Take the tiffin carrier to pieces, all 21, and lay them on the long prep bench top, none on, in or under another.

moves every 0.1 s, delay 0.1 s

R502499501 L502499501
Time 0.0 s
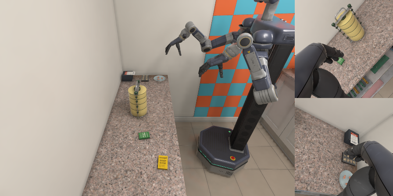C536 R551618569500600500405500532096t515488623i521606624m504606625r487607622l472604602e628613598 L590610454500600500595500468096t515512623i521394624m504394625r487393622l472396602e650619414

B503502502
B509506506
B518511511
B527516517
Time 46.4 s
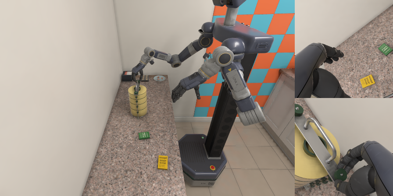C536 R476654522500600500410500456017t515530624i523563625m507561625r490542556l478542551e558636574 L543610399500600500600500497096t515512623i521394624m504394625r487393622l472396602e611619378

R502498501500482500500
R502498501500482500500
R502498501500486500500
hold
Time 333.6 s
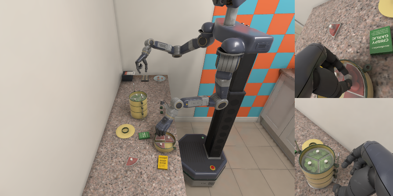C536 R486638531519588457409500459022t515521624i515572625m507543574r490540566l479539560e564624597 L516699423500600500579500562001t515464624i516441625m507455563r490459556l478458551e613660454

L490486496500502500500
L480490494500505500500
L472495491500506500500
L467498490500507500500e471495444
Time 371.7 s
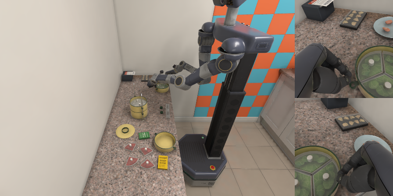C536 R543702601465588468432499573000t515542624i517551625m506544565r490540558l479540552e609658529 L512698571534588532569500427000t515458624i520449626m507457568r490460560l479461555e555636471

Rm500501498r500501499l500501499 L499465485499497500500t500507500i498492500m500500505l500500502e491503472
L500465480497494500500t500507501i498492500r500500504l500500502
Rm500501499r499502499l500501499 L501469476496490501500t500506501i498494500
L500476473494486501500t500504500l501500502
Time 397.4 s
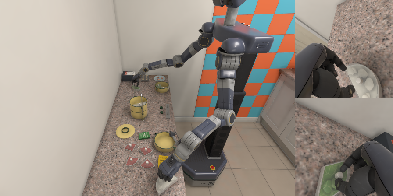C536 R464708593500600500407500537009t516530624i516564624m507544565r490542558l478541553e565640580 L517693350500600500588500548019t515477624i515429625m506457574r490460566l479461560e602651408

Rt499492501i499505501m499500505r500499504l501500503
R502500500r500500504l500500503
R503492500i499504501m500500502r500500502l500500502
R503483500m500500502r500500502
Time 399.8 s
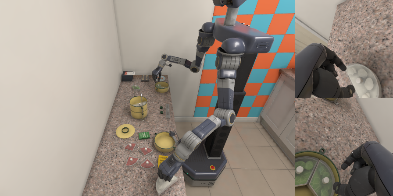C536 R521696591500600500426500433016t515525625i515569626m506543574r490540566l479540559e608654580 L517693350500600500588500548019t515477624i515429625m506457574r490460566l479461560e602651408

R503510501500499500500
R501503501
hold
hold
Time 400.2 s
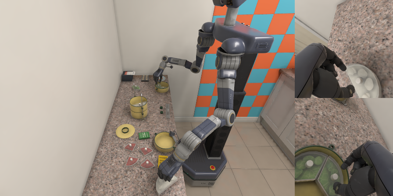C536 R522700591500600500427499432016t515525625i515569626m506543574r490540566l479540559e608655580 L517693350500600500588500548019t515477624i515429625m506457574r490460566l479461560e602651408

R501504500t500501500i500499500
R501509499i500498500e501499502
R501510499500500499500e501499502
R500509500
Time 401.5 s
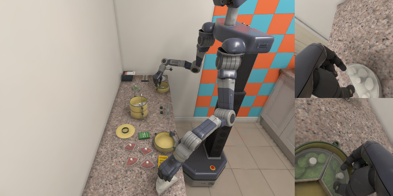C536 R521706590500600500427500432013t516527625i515566625m506543574r490540566l479540559e607655580 L517693350500600500588500548019t515477624i515429625m506457574r490460566l479461560e602651408

Rt499506500i500494500
Rt500506500i501493500
Rt500507499i501493499
Rt499501499i501491499
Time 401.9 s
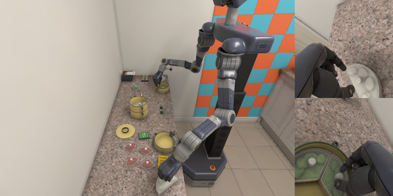C536 R521706590500600500427500432005t516532626i515561626m506543574r490540566l479540559e607654580 L517693350500600500588500548019t515477624i515429625m506457574r490460566l479461560e602651408

Ri501493499
R501503501t500507498i501495498
R502502502t501515496i502491496m500500498r500500498l500500498
R502496502t501521493i502486494m500500497r500500497
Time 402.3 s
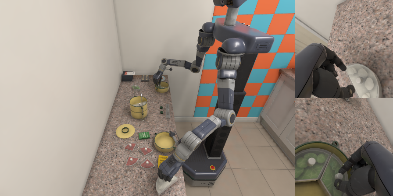C536 R521706590500600500427500432003t515532625i516557626m506544574r490540566l479540559e607654580 L517693350500600500588500548019t515477624i515429625m506457574r490460566l479461560e602651408

R501488501t501519494i502485494m500500497l500500497
R501481501i503484494m500500497r500500497
R502479501t501512497i502488496m500500497r500500497l501501498
R502479501t501514496i502487495m500500497l501501498
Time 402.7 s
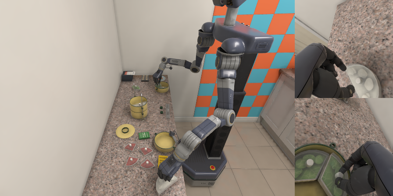C536 R521702590501600500427500432001t515535624i516557626m506544571r490540563l479540556e607654581 L517693350500600500588500548019t515477624i515429625m506457574r490460566l479461560e602651408

R501480500t501515495i502485494m500500497r500501497l500501498
R499481501500502500500t502517494i503483494m500500497l500500498
R496484504500506500500i503484494m500500497r500501497l500500498
R491490508500511500500m500500497l500501498
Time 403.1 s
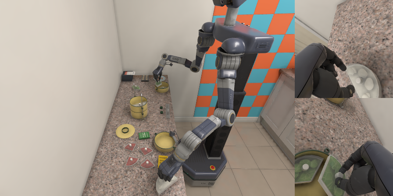C536 R521693591500600500426500433001t515535625i516557626m506544567r490541559l479541554e607654582 L517693350500600500588500548019t515477624i515429625m506457574r490460566l479461560e602651408

R487496511500514500500m500500497r500501498
R485499513500516500500
R485500513500517500500e497499503
R486500513500517501500m500501499r500501499l500500499e497499503
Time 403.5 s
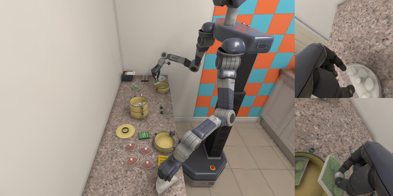C536 R514690596501600500412501452001t515535625i516558626m506544563r490542557l478542552e605653584 L517693350500600500588500548019t515477624i515429625m506457574r490460566l479461560e602651408

R486499512501517501500
R486499512501517500500
R486499513500517500500
R486499513500517501500
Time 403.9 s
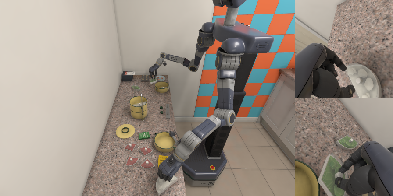C536 R508690601501600500403501477001t515535625i516558626m506545563r490542556l478542551e602652584 L517693350500600500588500548019t515477624i515429625m506457574r490460566l479461560e602651408

R487499513501517501500
R487499512501516500500
R486499512500516500500
R487500513500517501500
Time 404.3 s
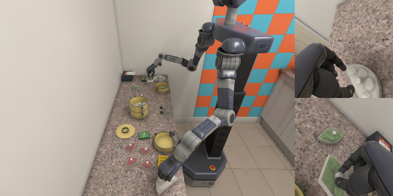C536 R501690607501600500400501502001t515535625i516558626m506545563r490542556l478542551e598652585 L517693350500600500588500548019t515477624i515429625m506457574r490460566l479461560e602651408

R487502513501516501500
R489509510501514500500
R492514507500512500500
R496517504
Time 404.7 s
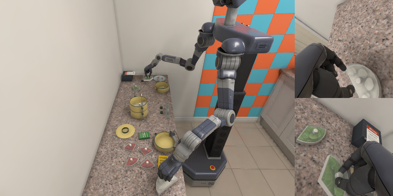C536 R495693612501600500403501525001t515535625i516558626m506545563r490542556l478542551e594651585 L517693350500600500588500548019t515477624i515429625m506457574r490460566l479461560e602651408

R499518502500502500500
R501518501
R501517500e501500500
R501516499e501500500
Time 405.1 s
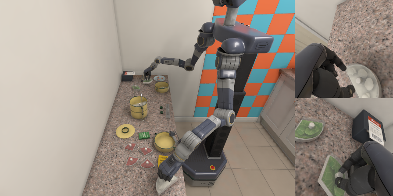C536 R495702613501600499404501529001t515535625i516558626m506545563r490542556l478542551e594651584 L517693350500600500588500548019t515477624i515429625m506457574r490460566l479461560e602651408

R501514499t503516494i502483493r500501500e499500499
R501508499
R501502500
hold
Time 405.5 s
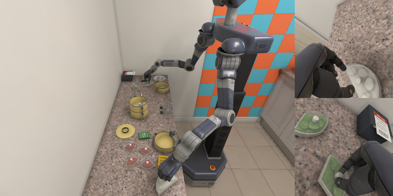C536 R494707613501600500404501529001t516535624i516557625m506545563r490543556l478542551e594651584 L517693350500600500588500548019t515477624i515429625m506457574r490460566l479461560e602651408

hold
R501500500
R501501500
R501501500
hold
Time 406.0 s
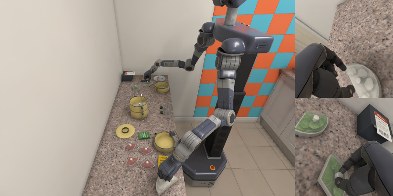C536 R495707612501600500404501529001t516535624i516557625m506545563r490543556l478542551e594651584 L517693350500600500588500548019t515477624i515429625m506457574r490460566l479461560e602651408

hold
Rt502513496i502488496
Rt501504499i501496499
Rt500499500i500501500
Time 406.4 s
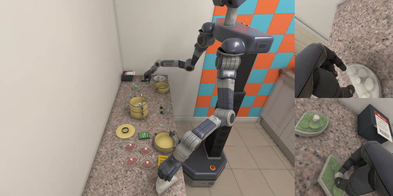C536 R495707612501600500404501529002t516534625i516558626m506545563r490543556l478542551e594651584 L517693350500600500588500548019t515477624i515429625m506457574r490460566l479461560e602651408

Rt500498500i500502500
Rt500497500i499503500
Rt500496500i499504500
Rt499492500i499509500m500499505r500498503l500498504
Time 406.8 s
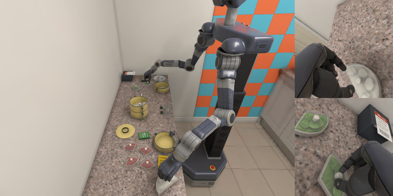C536 R495707612501600500404501529007t516531625i515561626m506545563r490543556l478542551e594651584 L517693350500600500588500548019t515477624i515429625m506457574r490460566l479461560e602651408

Rt499494500m500499504r500499503l500499503
Rm500499508r500498506l501498506
Rm500500504
Rm500501504l500500503
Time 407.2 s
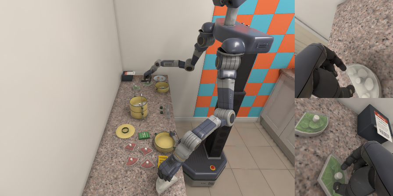C536 R495707612501600500404501529016t515525625i515569626m507544570r490541562l479539557e594651584 L517693350500600500588500548019t515477624i515429625m506457574r490460566l479461560e602651408

Rm500500502r500500502l500500502
R501498500t500501500m500500502r500500502l500500502
R501491501m500500502
R502482500t500500499m500500502r500500502
R504474497500499500500
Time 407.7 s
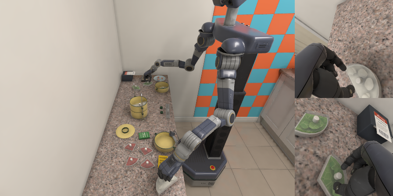C536 R495705613501600500404501529016t515525625i515569626m507544572r490541564l478539559e594651584 L517693350500600500588500548019t515477624i515429625m506457574r490460566l479461560e602651408

R508472493500497500500t500499500m500500501
R520480484500492500500
R531491474500488500500
R536496471500487500500
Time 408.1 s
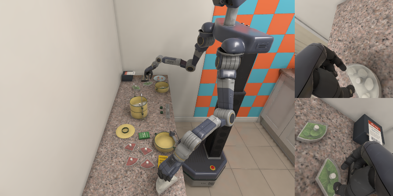C536 R499695609500600500403500523017t515524624i515569626m507544574r490541566l478539559e598653582 L517693350500600500588500548019t515477624i515429625m506457574r490460566l479461560e602651408

R537498470500486500500
R537498469499486499500
R536497468499486499500
R535497468499485499500
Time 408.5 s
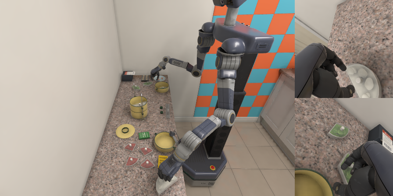C536 R517694594500600500400500501017t515524625i515569626m507544574r490541566l478539559e611660560 L517693350500600500588500548019t515477624i515429625m506457574r490460566l479461560e602651408

R534499469500486499500
R531505474500488500500
R525510479499490500500t500501500
R516515488499494499500
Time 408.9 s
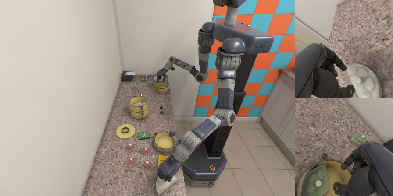C536 R530694581499600501402499482017t515524625i515569626m507544574r490541566l478539559e612660539 L517693350500600500588500548019t515477624i515429625m506457574r490460566l479461560e602651408

R508516496500497499500
R503511500
hold
hold
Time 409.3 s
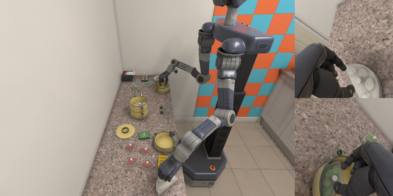C536 R533699579500600500403500477016t515525625i515569626m507544574r490541566l478539559e612660535 L517693350500600500588500548019t515477624i515429625m506457574r490460566l479461560e602651408

hold
R501504501
R502509501i500499500
R501511501499500500500
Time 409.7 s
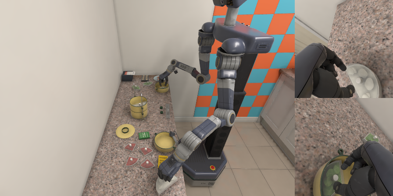C536 R533701579500600501403500477016t515525625i515569626m507544574r490541566l478539559e612660535 L517693350500600500588500548019t515477624i515429625m506457574r490460566l479461560e602651408

R501510502t500501500
R501510503
R501509502
R501505501
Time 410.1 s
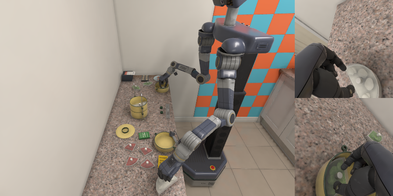C536 R533706580500600500403500477014t515526625i515568626m507544574r490541566l478539559e612660535 L517693350500600500588500548019t515477624i515429625m506457574r490460566l479461560e602651408

hold
Ri500499500
hold
Rt499501500i500497500
R501502500t500502500
R501503500t500504500i501494500
Rt500505500i501493500
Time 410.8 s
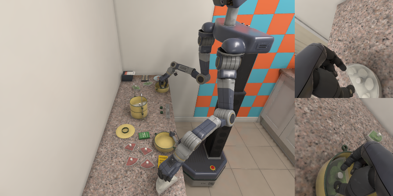C536 R533706579500600500403500477012t515528625i515566626m507544574r490541566l478539559e612660535 L517693350500600500588500548019t515477624i515429625m506457574r490460566l479461560e602651408

Rt500505500i501492500
Rt500505500i501491499
Rt500500499i501490499
Ri501491499
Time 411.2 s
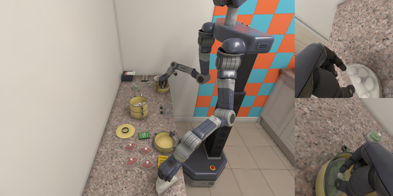C536 R533706579499600500403499477004t515532625i516559626m507544574r490541566l478539559e612660535 L517693350500600500588500548019t515477624i515429625m506457574r490460566l479461560e602651408

Rt500499500i501492499
Rt500504500i501494498
Rt501511498i502489496m500500498r500500498l501500499
Rt501516495i503484493m500500497r500500497l501500497
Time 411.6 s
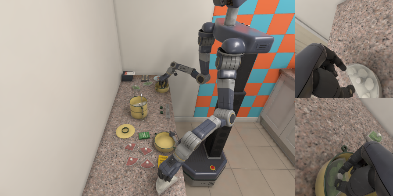C536 R533706579500600500403499477003t515532625i516556626m507544573r490541565l479539559e612660535 L517693350500600500588500548019t515477624i515429625m506457574r490460566l479461560e602651408

Rt501516495i503483493m500500497
Rt501516495i503482493m500500497r500500497
Rt502516495m500500497r500500497l500500498
R502502500m500500497l500500498
R502496500m500500497r500500497l500501498
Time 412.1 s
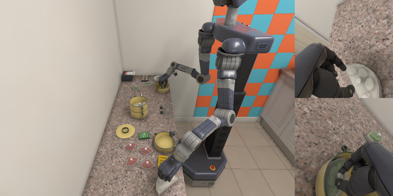C536 R533706579500600500403499477001t515533624i516556626m507544569r490541561l479539556e612660535 L517693350500600500588500548019t515477624i515429625m506457574r490460566l479461560e602651408

R502488500
R501481500t502514496i503485494m500500497r500501497l500501498
R501479500t501509498i502490497m500500497l500501498
R501480500t501511497i502488496l500501498
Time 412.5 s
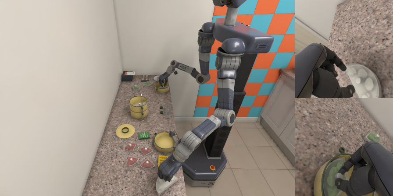C536 R533700579500600500403500477002t515533624i516555626m507544565r491541558l479541553e612660536 L517693350500600500588500548019t515477624i515429625m506457574r490460566l479461560e602651408

R500480500t502513496i502486495m500501498r499501498
R496482502500501500500t502514495i502484494l500501499
R490485504499503500500t502516495i503483494r499501499
R479490505499505500500t502517495i503483493
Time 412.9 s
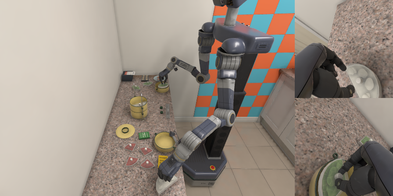C536 R531692579500600500402500479002t515533624i516555626m507545563r490542556l478542551e612661542 L517693350500600500588500548019t515477624i515429625m506457574r490460566l479461560e602651408

R470496507500508500500r500501500
R465499508500509500500
R464500508500509501500
R464500508500509501500e487493543
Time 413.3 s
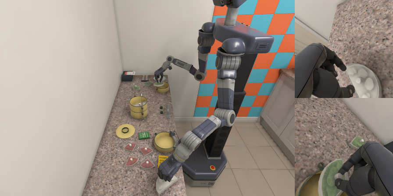C536 R518690582501600499401501490002t515533625i516555626m507545563r490543556l478542551e609660561 L517693350500600500588500548019t515477624i515429625m506457574r490460566l479461560e602651408

R464499509500509501500
R464499509500510501500
R465501508500509501500
R472508506500507501500
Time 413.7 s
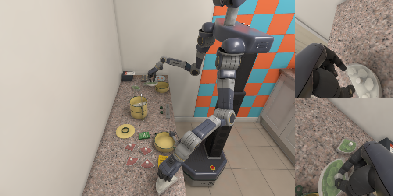C536 R503690585501600499400501502002t515533625i516555626m507545563r490543556l478542551e603657574 L517693350500600500588500548019t515477624i515429625m506457574r490460566l479461560e602651408

R481515504500505501500
R491519502501503501500
R499519501
R502519499
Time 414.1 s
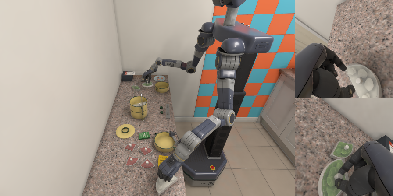C536 R494697587501600500401501510002t515533625i516555626m507545563r490543556l478542551e596655577 L517693350500600500588500548019t515477624i515429625m506457574r490460566l479461560e602651408

R502518500
R502517500
R502514500
R501508500
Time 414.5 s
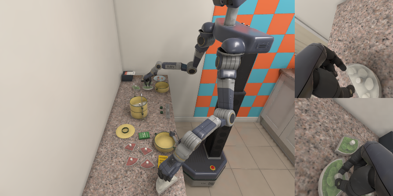C536 R494705587500600500401500510002t515533625i516555626m507545563r490543556l478542551e597656575 L517693350500600500588500548019t515477624i515429625m506457574r490460566l479461560e602651408

hold
Rt503517494i503484494
hold
hold
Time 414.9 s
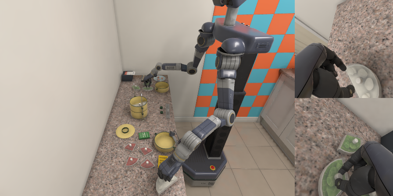C536 R494707587500600500401500510002t515533625i516555626m507545563r490543556l478542551e597656575 L517693350500600500588500548019t515477624i515429625m506457574r490460566l479461560e602651408

R501501501
R501503501
hold
hold
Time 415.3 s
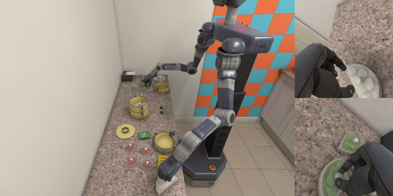C536 R494708587500600500401500510002t515533624i517556626m507545563r490543556l478542551e597656575 L517693350500600500588500548019t515477624i515429625m506457574r490460566l479461560e602651408

R502500500
hold
Rt502513496i501487495
Rt500504499i500496499
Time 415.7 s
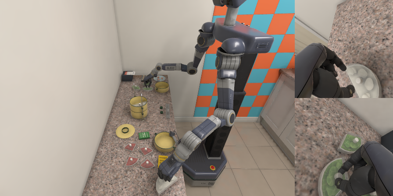C536 R494708587500600500401500510002t515533624i517556626m507545563r490543556l478542551e597656575 L517693350500600500588500548019t515477624i515429625m506457574r490460566l479461560e602651408

Rt500499500i500501500
Rt500498500i500502500
Rt500497500i500503500
Rt500496500i500504500
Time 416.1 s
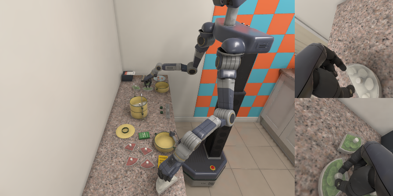C536 R494708587500600500401500510005t515531625i516558626m507545563r490543556l478542551e597656575 L517693350500600500588500548019t515477624i515429625m506457574r490460566l479461560e602651408

Rt500491500i499514499m500498503r500498503l501498502
Rt500495500i499515499m500499503r500498506l500499503
Rt500498500i499513498m500499507r500500505l501498505
Ri499503500m499500506r500500503l500499503
